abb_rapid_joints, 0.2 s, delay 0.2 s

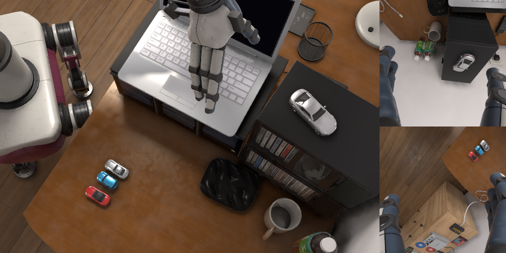R joints 161 -5 48 68 -16 -89 -44, 491 35 523, 0 0 -100, 0 100 0, 126, tips 0 -75 145, 23 74 147, 0 74 147, -23 74 147. L joints 157 79 70 92 -96 -108 -42, 479 585 501, 37 23 -90, -64 77 -7, 126, tips 0 76 145, 23 -74 147, 0 -74 147, -23 -100 132. Torso joints 179. Camera 807 416 1210, -32 9 -94, 27 96 0
T_ROB_R: MoveAbsJ [161.2,-5.5,47.5,68.0,-16.4,-89.1,-44.2], vmax, fine, tool0;
T_ROB_R: g_MoveTo 126.1;
T_ROB_R: Set_thumb [0.0,-75.3,145.1];
T_ROB_R: Set_index [23.0,73.6,146.7];
T_ROB_R: Set_middle [0.0,73.6,146.7];
T_ROB_R: Set_ring [-23.0,73.6,146.7];
T_ROB_L: MoveAbsJ [156.9,79.0,70.5,92.4,-96.1,-108.2,-42.5], vmax, fine, tool0;
T_ROB_L: g_MoveTo 126.1;
T_ROB_L: Set_thumb [0.0,76.0,144.8];
T_ROB_L: Set_index [23.0,-74.2,146.7];
T_ROB_L: Set_middle [0.0,-74.4,147.0];
T_ROB_L: Set_ring [-23.0,-99.9,131.6];
Set_torso [178.9];

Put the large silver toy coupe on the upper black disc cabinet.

T_ROB_L: MoveAbsJ [157.1,78.9,70.5,93.1,-95.4,-108.7,-41.6], vmax, fine, tool0;
T_ROB_L: Set_thumb [0.0,76.1,144.9];
T_ROB_L: Set_index [23.0,-73.5,146.9];
T_ROB_L: Set_middle [0.0,-74.2,147.0];
T_ROB_L: Set_ring [-23.0,-103.7,127.8];
